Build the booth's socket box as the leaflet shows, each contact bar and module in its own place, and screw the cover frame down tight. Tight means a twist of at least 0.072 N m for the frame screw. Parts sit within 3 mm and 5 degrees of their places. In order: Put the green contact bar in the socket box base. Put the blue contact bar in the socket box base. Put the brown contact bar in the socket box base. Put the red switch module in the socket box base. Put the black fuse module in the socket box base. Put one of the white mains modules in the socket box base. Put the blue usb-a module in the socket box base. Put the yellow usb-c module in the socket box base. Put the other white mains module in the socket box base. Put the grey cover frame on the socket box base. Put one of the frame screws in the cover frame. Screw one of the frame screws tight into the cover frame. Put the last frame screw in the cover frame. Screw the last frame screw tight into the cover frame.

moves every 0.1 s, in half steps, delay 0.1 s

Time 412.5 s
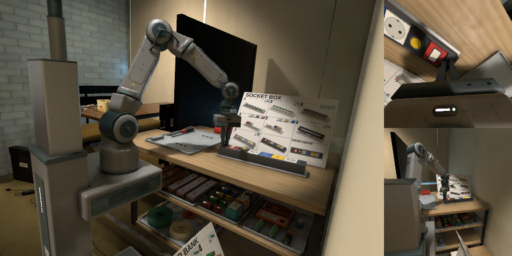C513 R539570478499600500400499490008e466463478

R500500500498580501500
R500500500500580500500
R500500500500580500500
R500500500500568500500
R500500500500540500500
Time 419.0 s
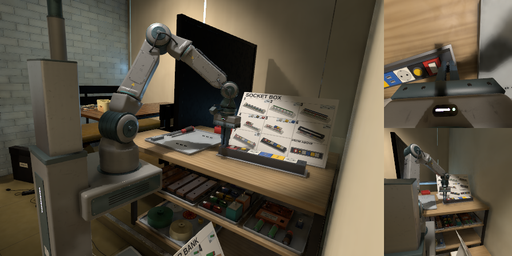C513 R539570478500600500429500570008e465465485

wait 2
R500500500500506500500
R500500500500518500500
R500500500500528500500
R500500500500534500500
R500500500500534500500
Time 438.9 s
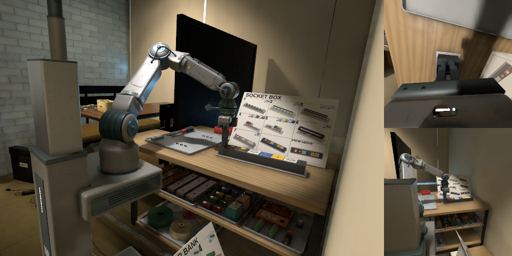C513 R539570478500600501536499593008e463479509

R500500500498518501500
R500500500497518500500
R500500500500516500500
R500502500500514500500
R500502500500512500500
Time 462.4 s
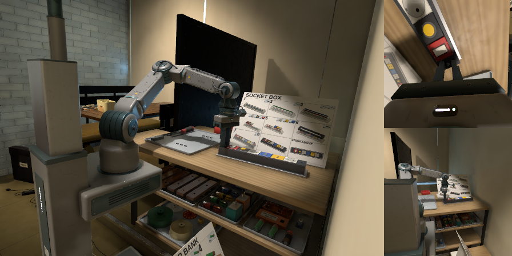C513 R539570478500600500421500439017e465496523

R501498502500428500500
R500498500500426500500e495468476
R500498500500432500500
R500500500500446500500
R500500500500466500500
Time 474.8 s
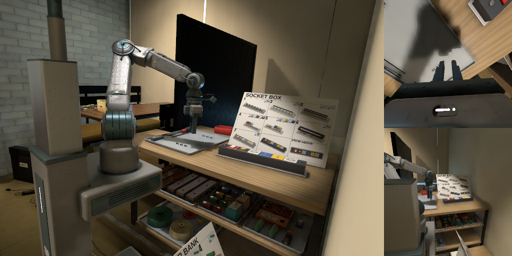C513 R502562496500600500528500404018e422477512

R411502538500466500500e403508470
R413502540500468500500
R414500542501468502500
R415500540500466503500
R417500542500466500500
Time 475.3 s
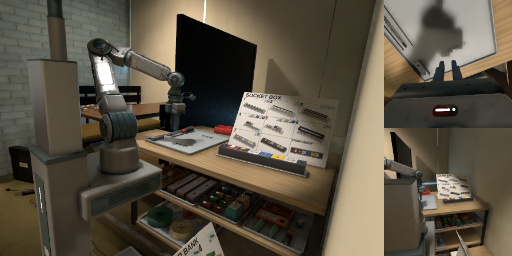C513 R480562506500600500554500416018e398479504

R415500543500468500500e422520456
R415502540500468500500e429522455
R421506534500470503500e442518456
R441524524500478503500
R462538516501486502500
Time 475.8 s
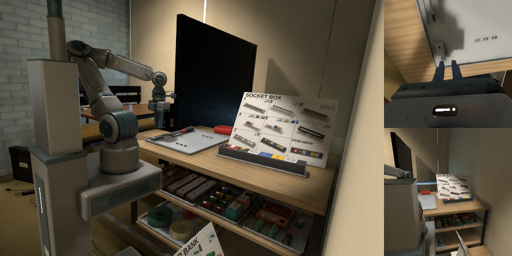C513 R460563516500600500575499434018e379483492

R484544509
R494538502
R500526500500500500500
R500516500
R500508500
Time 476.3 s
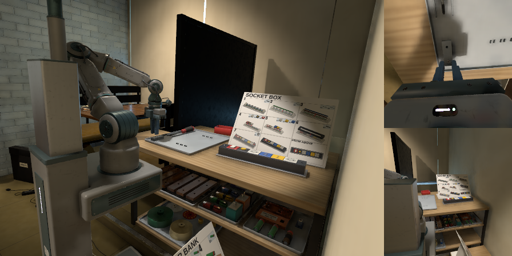C513 R457572518500600500578500437018e377485492

R502506499
hold
R502502499
hold
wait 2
R499502498500500500497
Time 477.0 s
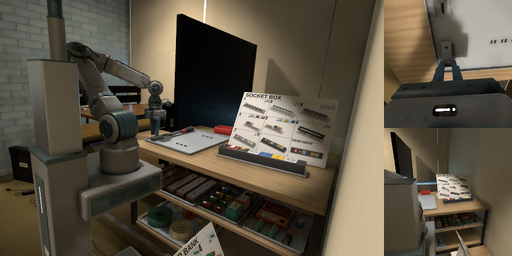C513 R457573517500600500578500437018e378485492

R499506498
R499508498
R502508499
R502506499
R500506500
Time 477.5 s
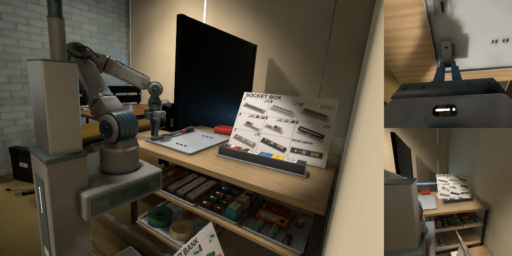C513 R457575517500600500578500437015e378485493

R500504500
R500504500
R500504500
hold
R500502500
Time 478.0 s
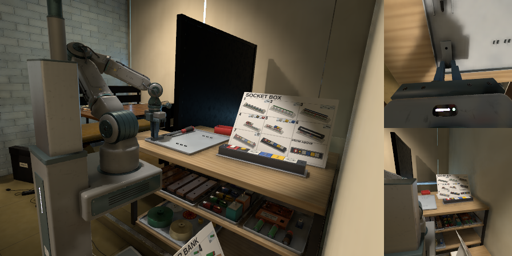C513 R457576517500600500578500437015e378485493

R500504500
hold
R500500500
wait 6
R500498500500500500485
hold
hold
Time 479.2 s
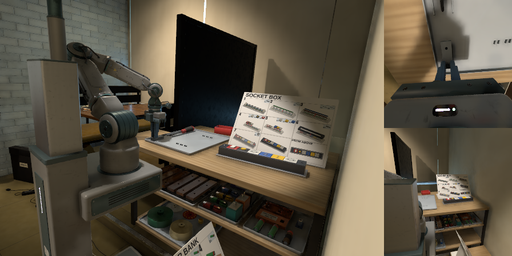C513 R457576517500600500578500437008e378485493

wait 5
R502496499
R502492499
R500486500
R500482500
R500472500
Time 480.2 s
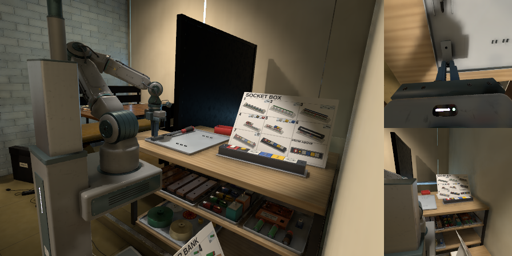C513 R457574517500600500578500437008e378485493

R500462500
R503450498
R511444492
R536454481
R559470469500498500500e544472515
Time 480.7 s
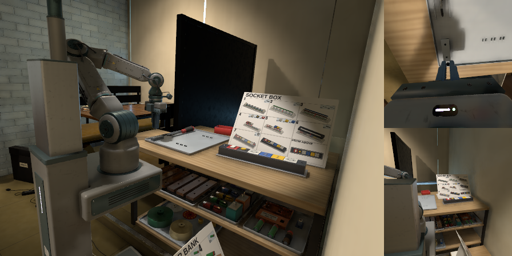C513 R458563516500600500578500437008e377483488

R577486460e563466525
R584494452500498500500e575462524
R587500450
R590502453499498498500
R589502456499498498500
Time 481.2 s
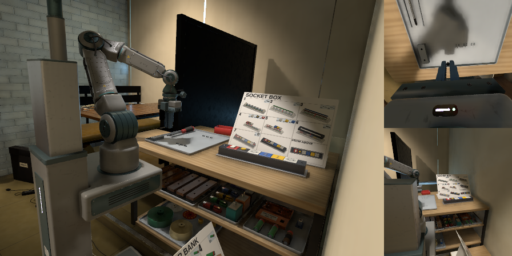C513 R478560505499600500579501438008e393474492

R587502456
R588502454500498500500
R588502454
R590498453499498498500e595480497
R591496452499498498500e590488498
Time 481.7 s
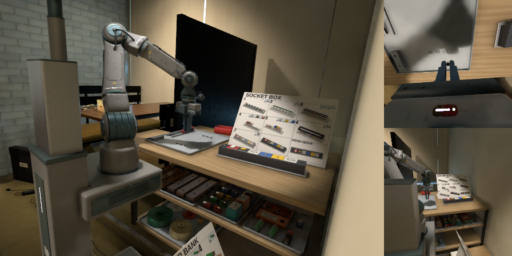C513 R500561494499600500580501440008e418465493

R589498452e589492496
R587500453500498500500e589496496
R588498454e587504503
R589498456500498497500e586512508
R589498456e584518512
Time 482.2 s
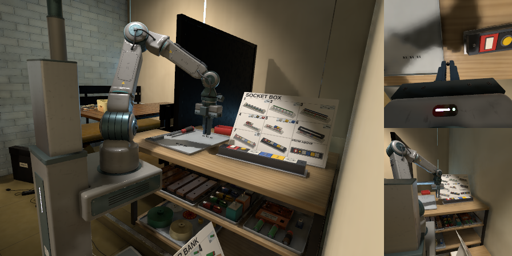C513 R522560482499600500581501441008e441463492

R588500454499498498500e586522511
R588500454500498500500e586526508
R588500454500498500500e586530506
R591498455e586532501
R591498455e588536497
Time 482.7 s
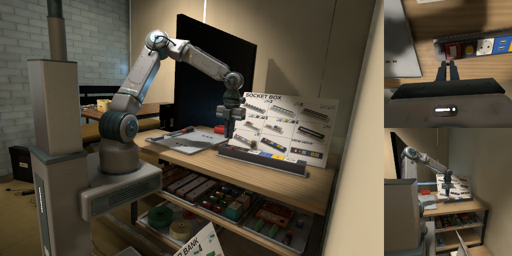C513 R544560470499600500582500442008e463469494

R590500453502498499500e586538491
R587500453
R585498454499498498500
R585496457499498498500
R585498457
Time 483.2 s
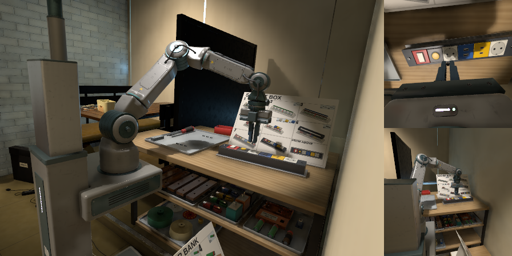C513 R566560458499600499583500444008e485479491

R589498452502498499500e580550463
R589498449
R590498450
R590498453499498498500
R588500454
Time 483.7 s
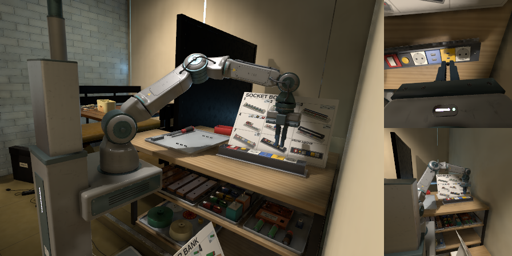C513 R588559446499600500583501445008e505491480

R580504460
R567508465502498499500
R543514478
R523520488
R510516497
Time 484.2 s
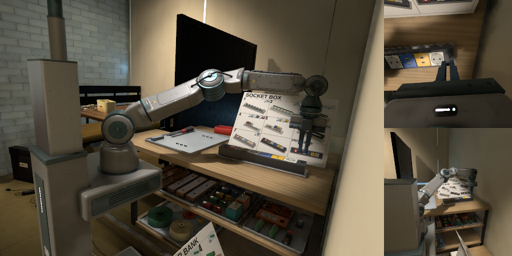C513 R604561438499600500584501446008e519506463

R504510499
R502506499
R497506500
R497504500
hold
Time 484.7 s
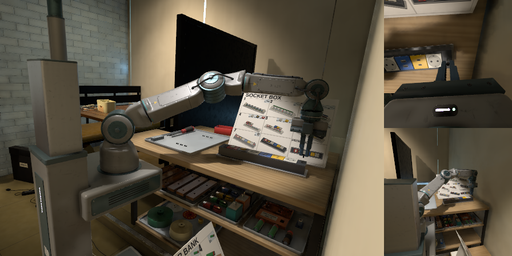C513 R605564437500600500584500446008e520508462

hold
R499506498
R498510497
R498510497e500506510
R499506498e502506509
R501506502e500504503
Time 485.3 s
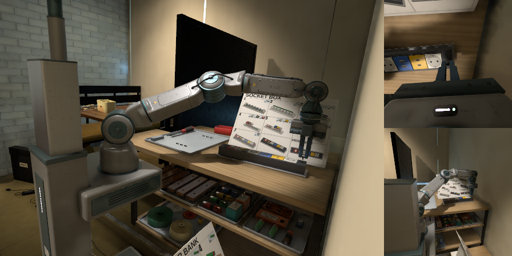C513 R604565437500600500584500446008e520508463

R501506502e500502500
hold
hold
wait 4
R499500498
R499502498
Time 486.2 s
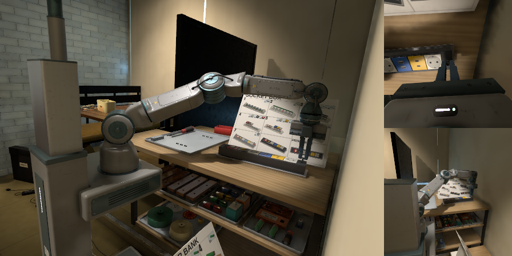C513 R604566437500600500584500446008e520509463

R500504500
R500504500
R500504500
hold
R498502501
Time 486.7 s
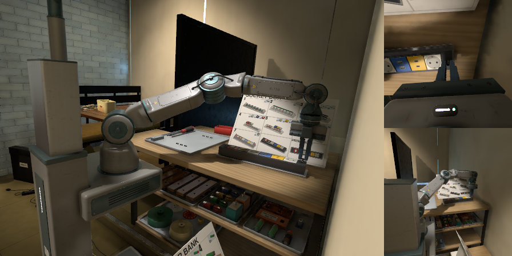C513 R604567437500600500584500446008e521509463

R498504501
R500504500
R500504500
R500504500
hold
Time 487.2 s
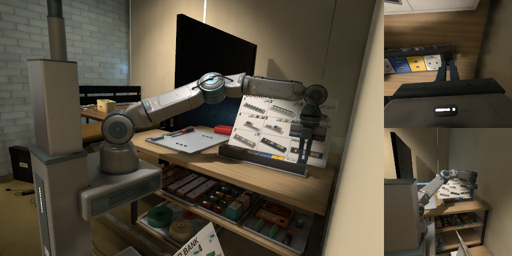C513 R604568437500600500584500446008e521509464

R501502502
R501504502
R500506500
hold
R500502500
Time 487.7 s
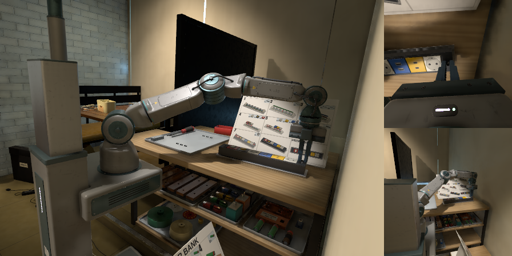C513 R604569437500600500584500446008e521510464

R500504500
R500506500
R500500500
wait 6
R500502500500502500500
R500502500500512500500
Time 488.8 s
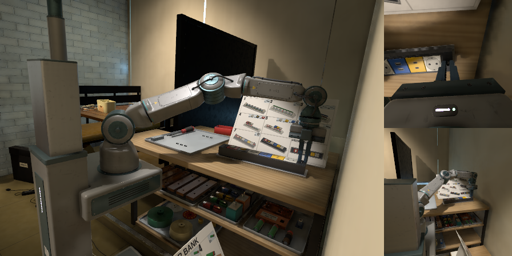C513 R604569437500600500584500446008e521510464

R500502500500526500500
R500502500500542500500
R500502500500556500500
R500502500500562500500
R500502500500564500500
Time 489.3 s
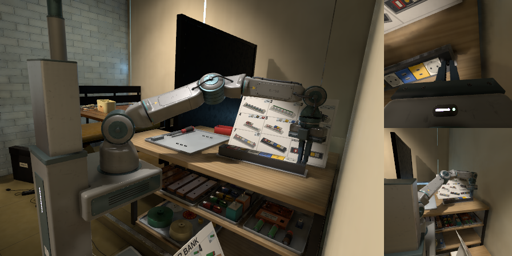C513 R604569437500600500567500426008e521510465

R500502500500564500500
R500502500500566500500e503512510
R500502500500566500500
R500502500500564500500
R500502500500562500500
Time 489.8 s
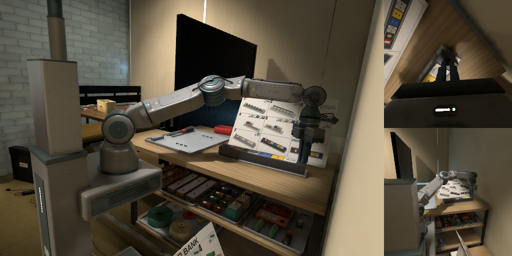C513 R604569437500600500512500401008e521512466

R498502501500564500500
R498502501500564500500
R500502500500564500500
R500502497500564500500
R500502497500564500500
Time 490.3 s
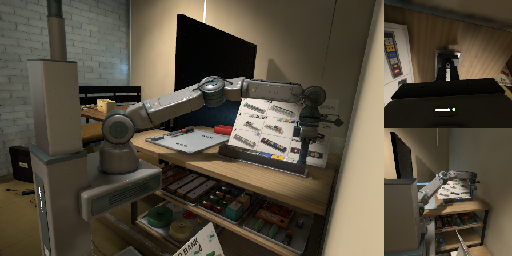C513 R604569437500600500459500409008e521513467

R500502500500564500500e502510506
R498502501500562500500
R498502501500562500500
R500502500500564500500
R500502500500564500500
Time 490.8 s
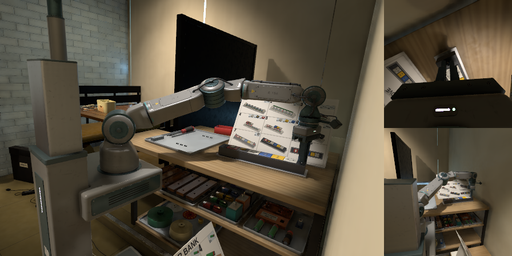C513 R604569437500600500417500444008e522514468

R500502500500564500500e502510506
R500502500502564499500
R500502500500564500500
R500502500500562500500
R500502500500562500500
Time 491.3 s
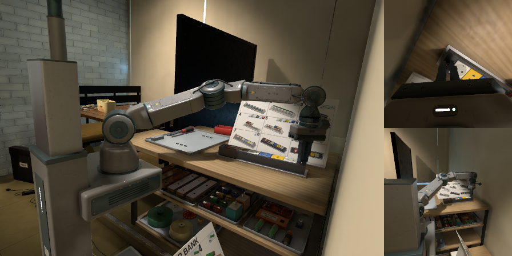C513 R604569437500600500400500496008e522516469

R500502500500564500500
R500502500500564500500e504512505
R500502500500564500500
R500502500500560500500
R500502500500550500500
